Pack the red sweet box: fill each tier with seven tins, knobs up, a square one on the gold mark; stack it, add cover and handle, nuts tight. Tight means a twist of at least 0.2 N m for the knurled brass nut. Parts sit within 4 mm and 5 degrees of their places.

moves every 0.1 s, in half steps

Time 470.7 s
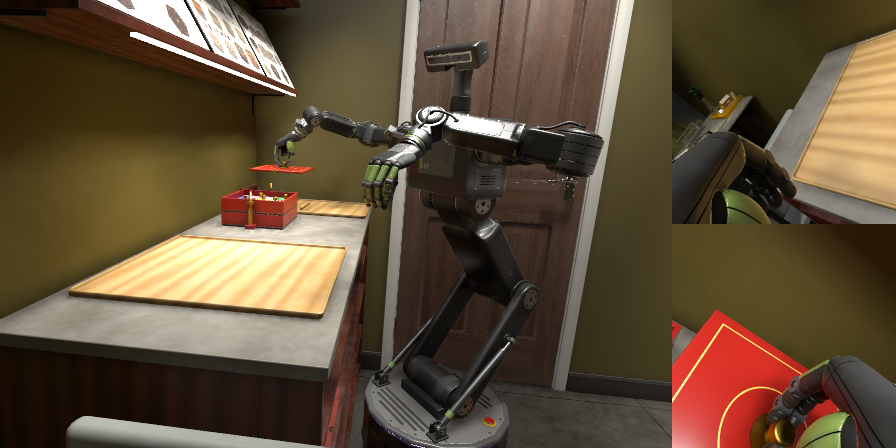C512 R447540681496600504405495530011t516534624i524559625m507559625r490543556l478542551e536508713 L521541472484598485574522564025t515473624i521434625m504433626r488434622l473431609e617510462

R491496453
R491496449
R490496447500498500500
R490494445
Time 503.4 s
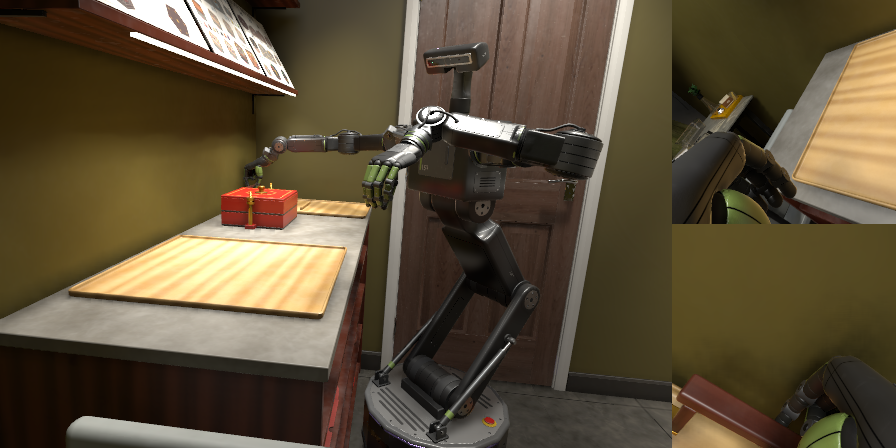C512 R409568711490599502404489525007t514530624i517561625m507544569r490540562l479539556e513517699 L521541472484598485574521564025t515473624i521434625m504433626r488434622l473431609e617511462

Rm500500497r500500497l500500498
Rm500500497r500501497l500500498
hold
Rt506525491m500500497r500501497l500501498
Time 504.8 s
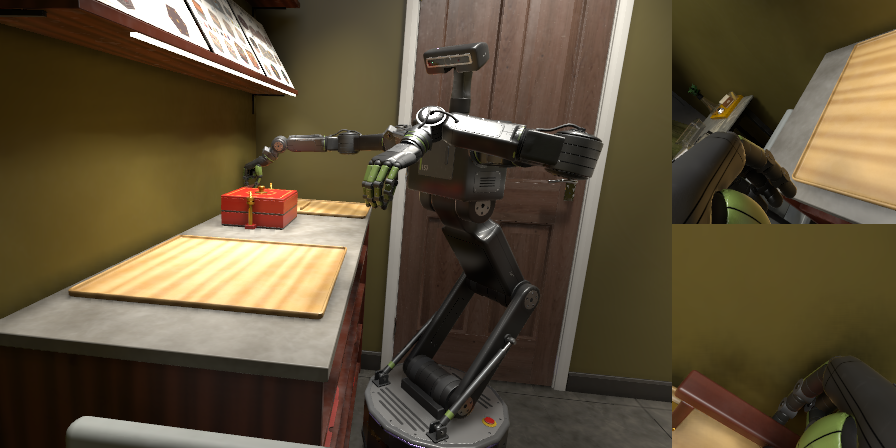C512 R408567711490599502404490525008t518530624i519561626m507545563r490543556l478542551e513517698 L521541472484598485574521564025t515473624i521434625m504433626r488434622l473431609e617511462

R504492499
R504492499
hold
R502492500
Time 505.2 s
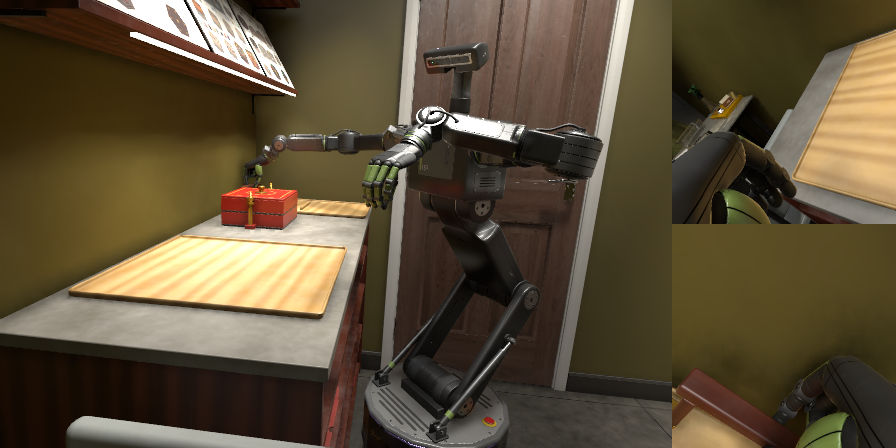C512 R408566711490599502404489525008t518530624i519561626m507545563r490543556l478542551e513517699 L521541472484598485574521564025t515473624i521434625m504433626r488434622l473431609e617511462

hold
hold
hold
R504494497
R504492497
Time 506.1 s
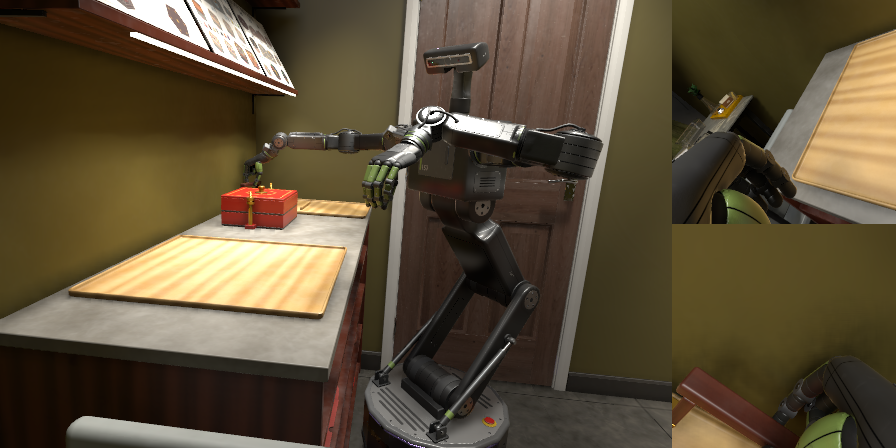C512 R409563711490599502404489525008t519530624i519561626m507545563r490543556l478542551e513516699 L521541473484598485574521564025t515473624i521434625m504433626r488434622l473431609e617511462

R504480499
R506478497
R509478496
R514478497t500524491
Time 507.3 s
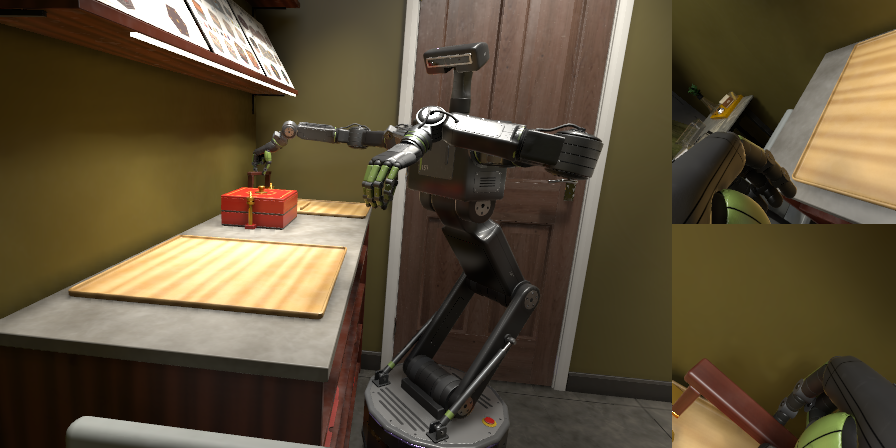C512 R419551710489599503403489523008t521531624i519561626m507545563r490543556l478542551e524511707 L521541472484598485574521564025t515473624i521434625m504433626r488434622l473431609e617511462

R528480495
R525484493
R519486494
R513488495500498500500
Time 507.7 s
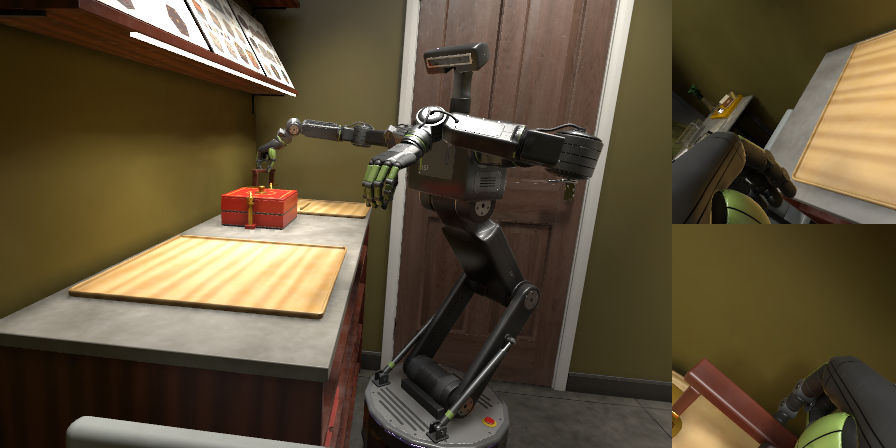C512 R423548709490599503403489523008t521531624i519561626m507545563r490543556l478542551e528509709 L521541472484598485574522564025t515473624i521434625m504433626r488434622l473431609e617511462

Rt499524491
hold
hold
R508500497500498498500
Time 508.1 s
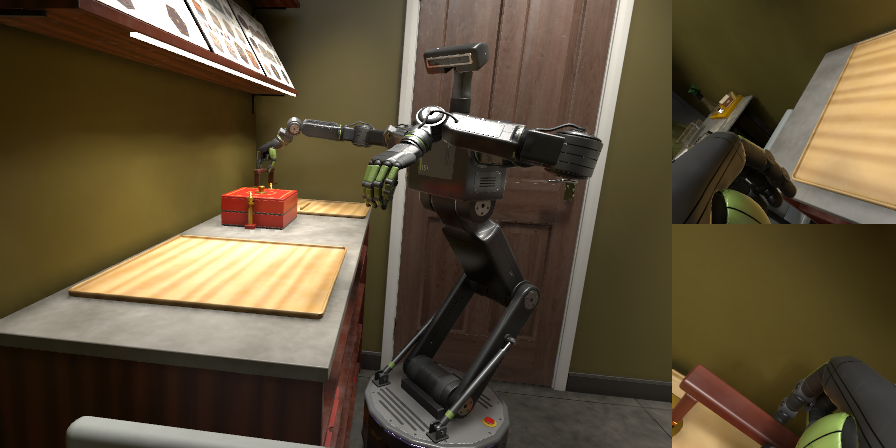C512 R424548709490599502403489522008t518531624i519561626m507545563r490543556l478542551e529509709 L520541473484598485574521564025t515473624i521434625m504433626r488434622l473431609e617511462

R514502497500496498500
R520506498502492498500
R524510498504488497500
R526516497504486497500
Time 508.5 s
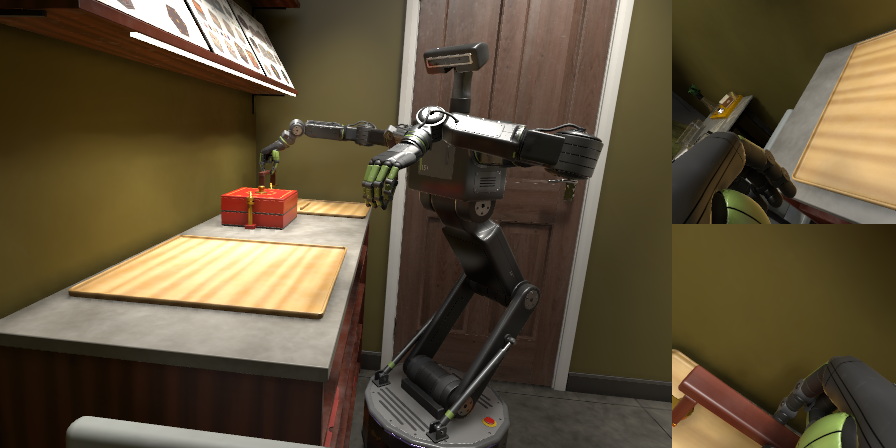C512 R428551708492600503402491515008t518531624i519561626m507545563r490543556l478542551e531508711 L521541473484598485574522564025t515473624i521434625m504433626r488434622l473431609e617511462

R528518497504486497500
R524518498502488500500
R522518498502490500500
R518520501500492500500
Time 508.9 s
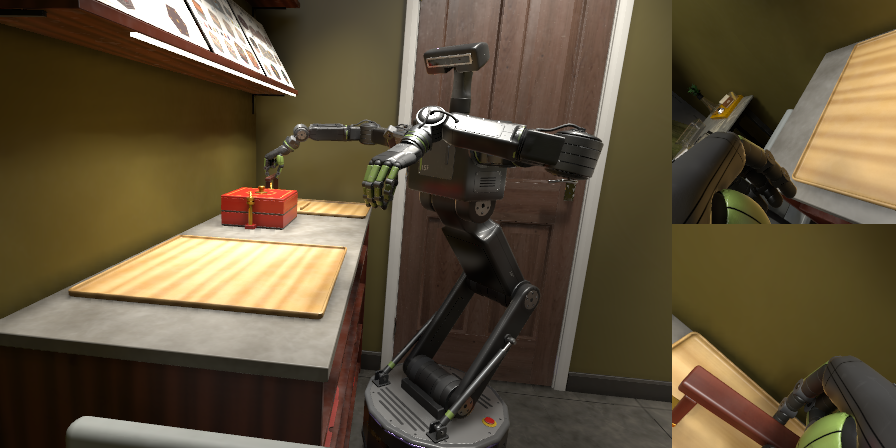C512 R432555708492600505401492507008t518531624i519561626m507545563r490543556l478542551e536506713 L521541472484598485574522564025t515473624i521434625m504433626r488434622l473431609e617511462

R514520499500494500500e511504506
R512522500500494500500
R510522498500494500500
R510522500
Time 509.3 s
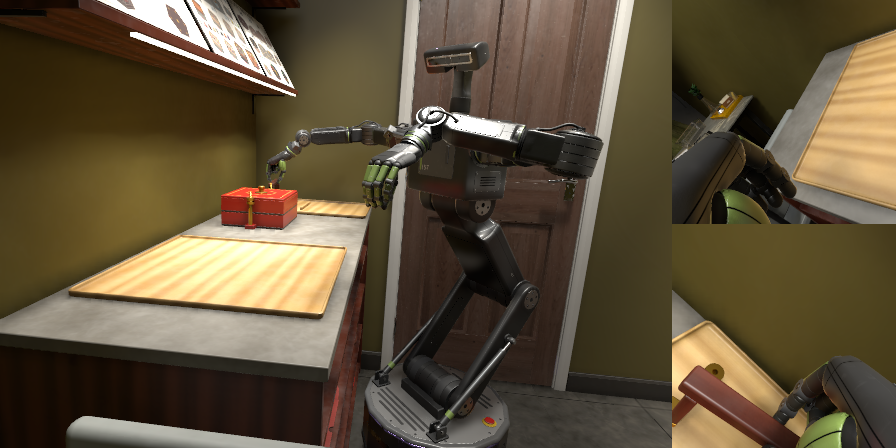C512 R434561708492600504400492502008t518531624i519561626m507545563r490543556l478542551e537506713 L521541473484598485574522564025t515473624i521434625m504433626r488434622l473431609e617511462

R508518501500498500500t503524491
R506514499500498500500
R502510500
R502510498
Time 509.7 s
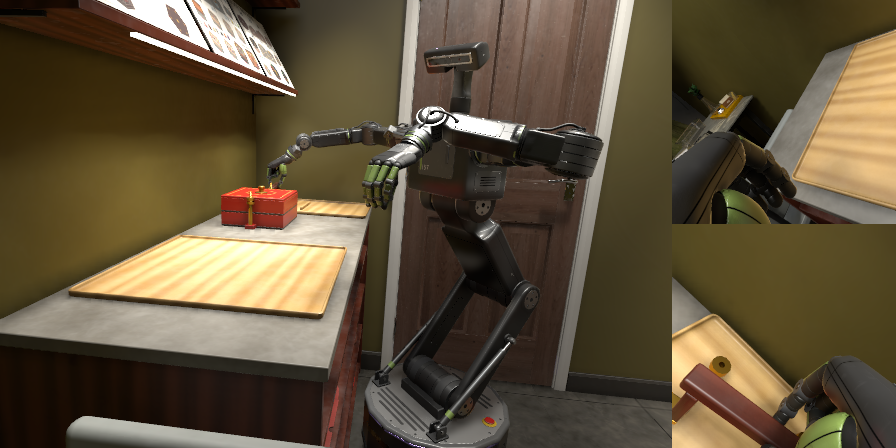C512 R435565708492600504400492501008t519531624i519561626m507545563r490543556l478542551e538506714 L521541473484598485574522564025t515473624i521434625m504433626r488434622l473431609e617511463

R502508498
R502504498
R504502499
R504502499
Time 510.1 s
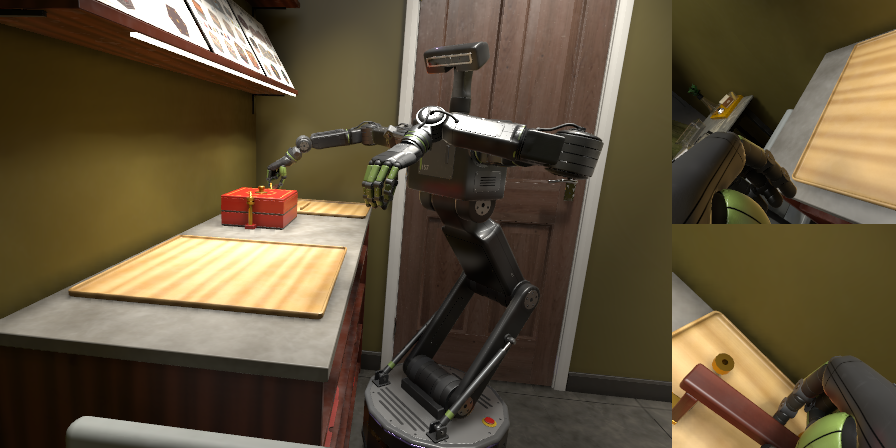C512 R435567708492600504400492501008t519531624i519561626m507545563r490543556l478542551e537506713 L521541473484598485574522564025t515473624i521434625m504433626r488434622l473431609e617511463

R502500500
R502498500
R502498500
hold
hold
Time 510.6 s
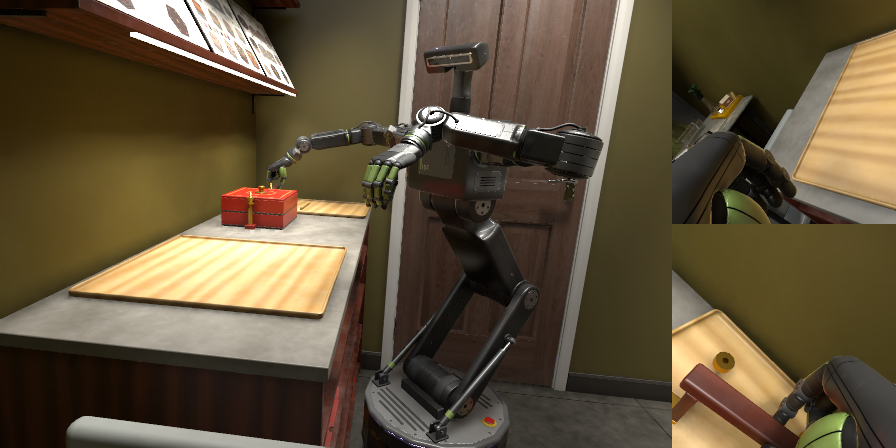C512 R435567708492600504400492502008t519531624i519561626m507545563r490543556l478542551e537507713 L521541473484598485574522564025t515473624i521434625m504433626r488434622l473431609e617511463

hold
hold
hold
R502498498
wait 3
R504498499t501512496i500487495
Rt499500500i500499500
Rt500498500i500502500
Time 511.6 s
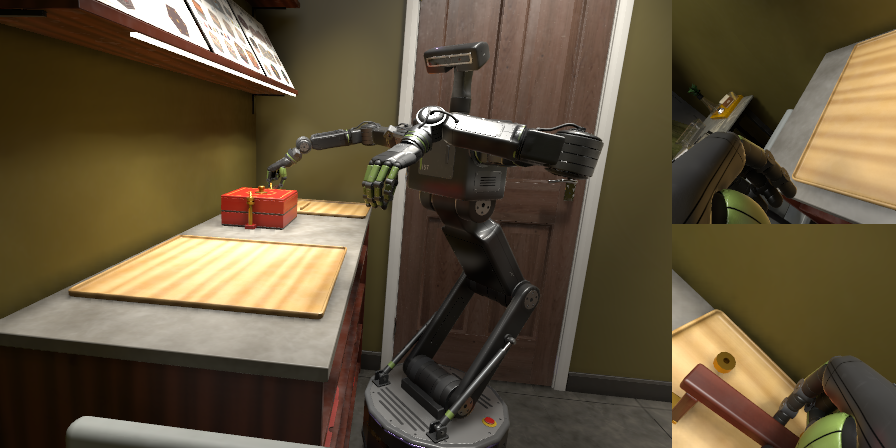C512 R435568708492600504400492501009t519530624i518562626m507545563r490543556l478542551e537507713 L521541473484598485574522564025t515473624i521434625m504433626r488434622l473431609e617511462

Rt501496500i501504500
Rt499491500i500510500m500499503r500499502l500499501
Rt498489500i499513499m500499506r500497503l501497503
Rt497493500i497509500r500498506l500499504
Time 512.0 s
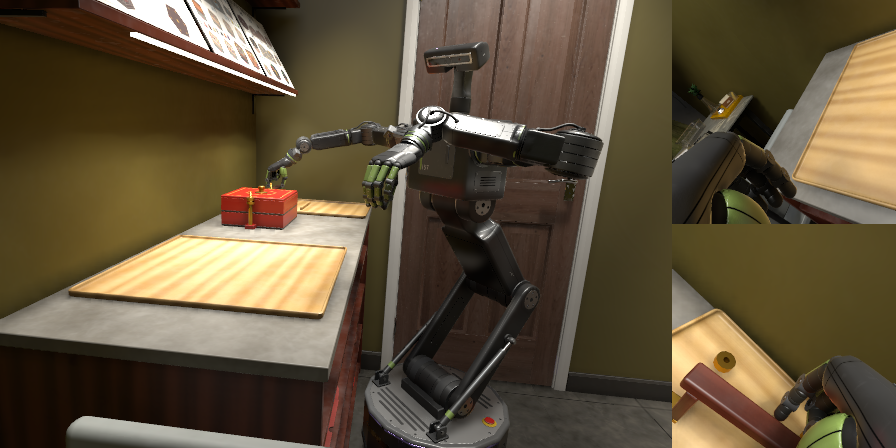C512 R435568708492600504400492502021t518522624i518572626m507544566r490541557l478541552e537507713 L521541473484598485574522564025t515473624i521434625m504433626r488434622l473431609e617511462

Ri497503500m500500506r500499504l500499503
Rt498500500m500500505r500500503l501499506
Rm500499505r500500502
Rr500500502
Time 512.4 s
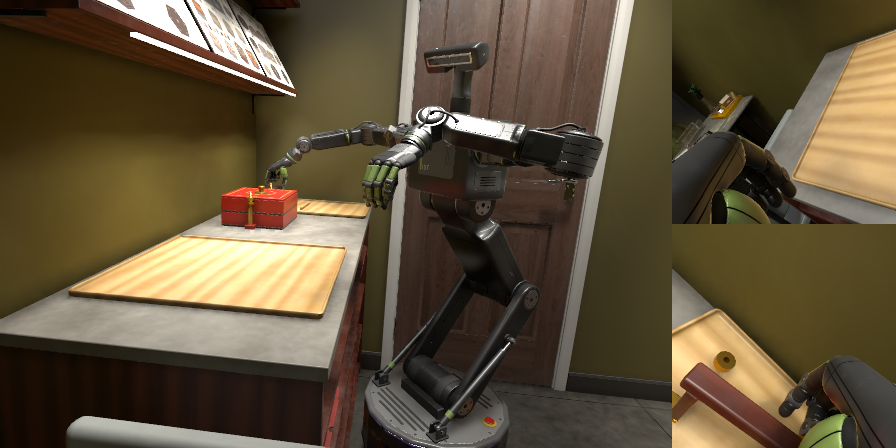C512 R435568708492600504400492502026t515519624i515575626m507544573r490540562l479539558e537507713 L521541473484598485574522564025t515473624i521434625m504433626r488434622l473431609e617511462

Rr500500502
R502494500r500500502
R502488498r500500502
R502482498
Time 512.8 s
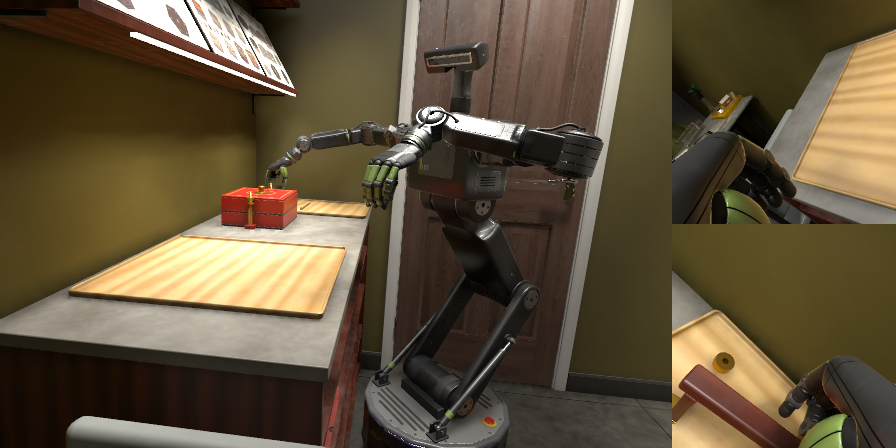C512 R435567708492600504400492502025t515519624i515575626m507543574r490540565l479539559e537506713 L521541473484598485574522564025t515473624i521434625m504433626r488434622l473431609e617511462

R502478498r500500501
R502478498500500498500
R501480496497502496500
R501482496495504495500
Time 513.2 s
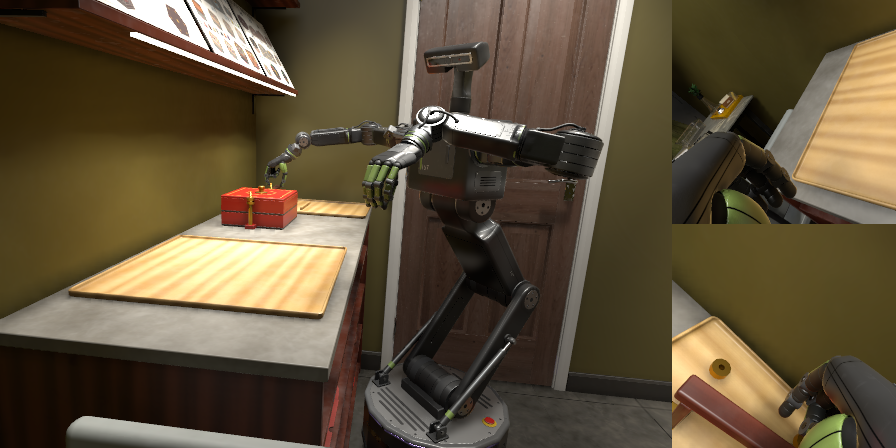C512 R435563708494600503400494503025t515519624i515575626m507543574r490540566l479539559e537506713 L521541473484598485574522564025t515473624i521434625m504433626r488434622l473431609e617511462

R502484498493504495500
R500488498495502497500
hold
hold
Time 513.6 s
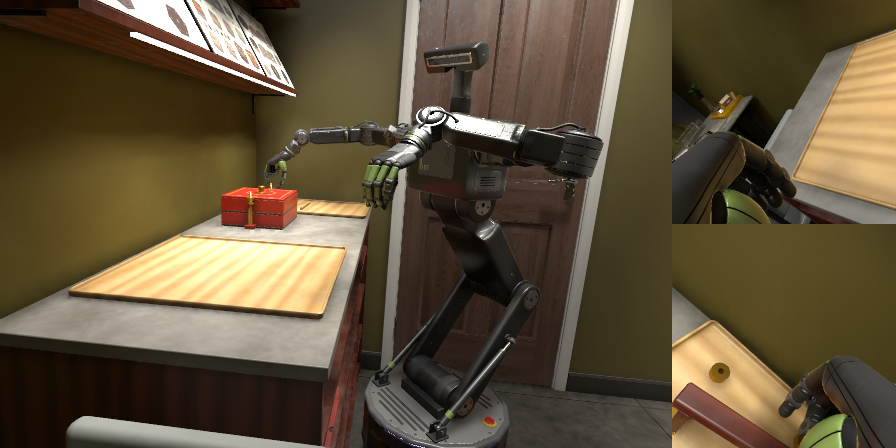C512 R434561707496600500400496504025t515519624i515575626m507543574r490540566l479539559e536507713 L521541473484598485574522564025t515473624i521434625m504433626r488434622l473431609e617511462

hold
Ri500501500m499500501
Rt500493501i501509501m499501512
Rt500482501i504521501m498510532
Rt500475500i505523500m498539547
Rt500476497i506518498m501560537
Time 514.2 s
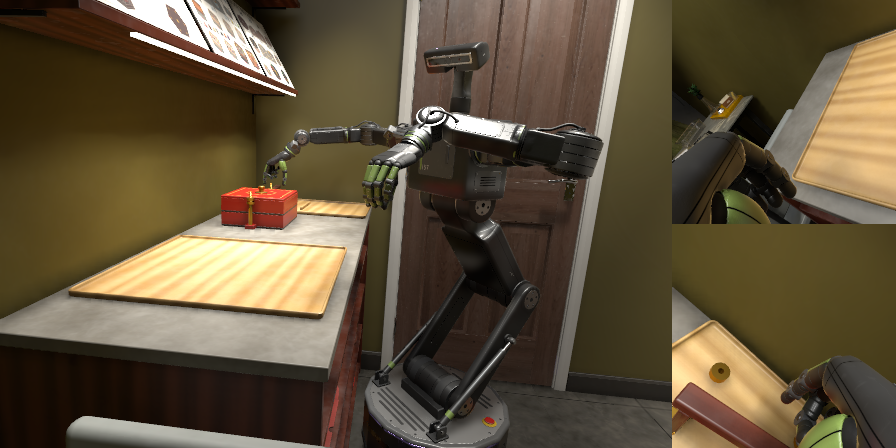C512 R434561707496600500400496504056t515503626i519594627m505553607r490540566l479539559e536507713 L521541473484598485574522564025t515473624i521434625m504433626r488434622l473431609e617511462

Rt500485497i505512497m502546518
Rm502526502
Rm501511500
Rm500507500
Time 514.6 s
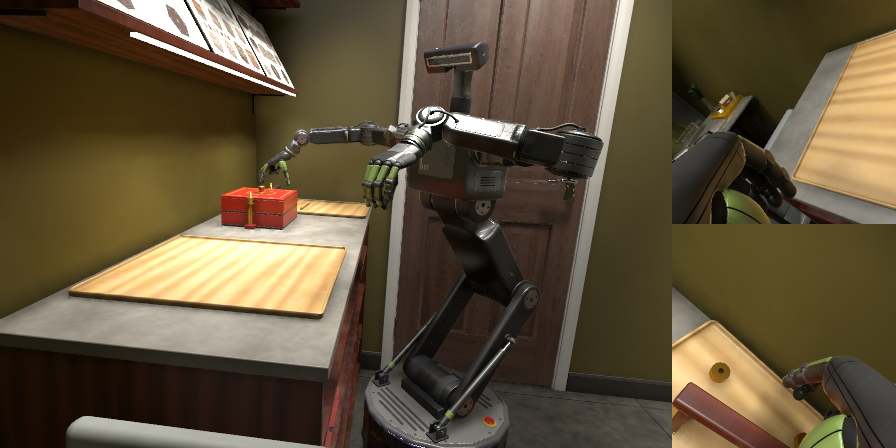C512 R434561707496600500400496504096t515488623i524605624m506602625r490540566l479539559e536507713 L521541473484598485574522564025t515473624i521434625m504433626r488434622l473431609e617511462

hold
hold
R504498499t500517501i500484501m500488500
R504500499
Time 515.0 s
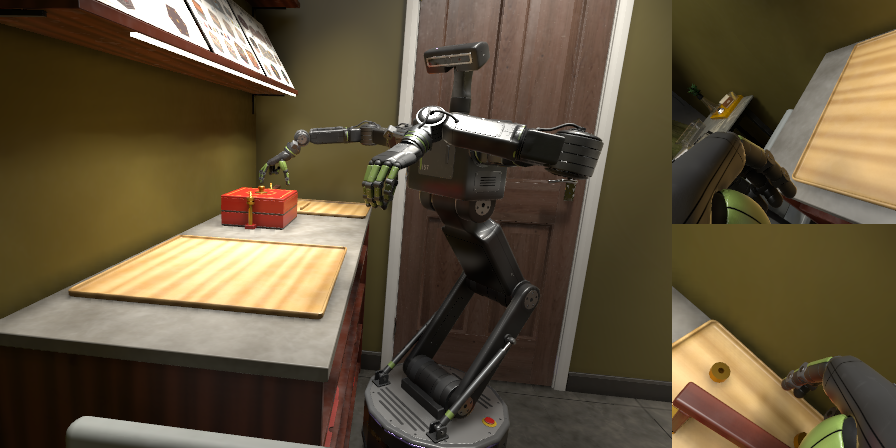C512 R435562707496600500400496504087t515496624i524596626m506600625r490540566l479539559e536507713 L521541473484598485574522564025t515473624i521434625m504433626r488434622l473431609e617511462

R506502499500500502500t500515501i500486500m500488500
R506504497501500504500t500513500i500488500m500488500
R506506497t500515500i500487500m500488500
R506506497498502502500t500514500i500487500m500488500
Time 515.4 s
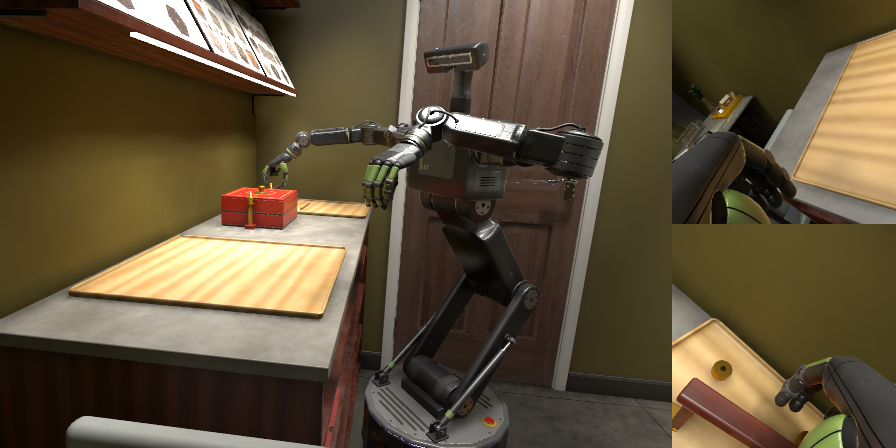C512 R435563707494600500400494504053t515515624i524580625m506585625r490540566l479539559e537506713 L521541473484598485574522564025t515473624i521434625m504433626r488434622l473431609e617511462

R504506499t500510500i500489500m500488500
R504508499t500502500i500495500m500488500
R502508498t500501500i500497500m500495500
R502508498t500498500
